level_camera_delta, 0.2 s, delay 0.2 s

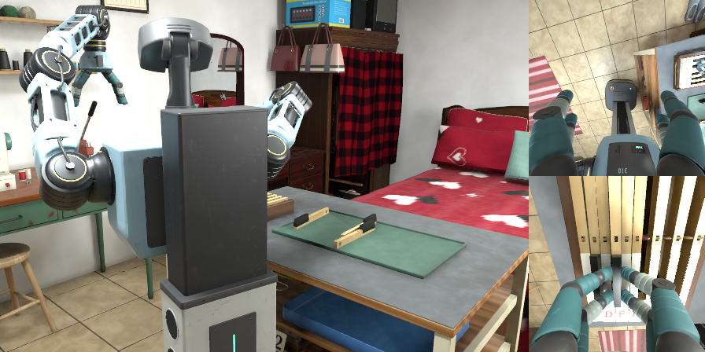R -121 441 1574, 1 100 1, 71 0 -71, 5, tips 19 -11 130, 19 11 130, -19 11 130, -19 -10 131. L -464 91 1314, 0 100 0, 83 0 56, 112, tips 19 66 131, 19 -66 131, -19 -66 131, -19 66 131. Base. Camera 520, 0 23 97, 100 0 0

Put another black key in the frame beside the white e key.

R500503500500500500495t500511495i500482492m500482491r500518491 L500500500 B500500500
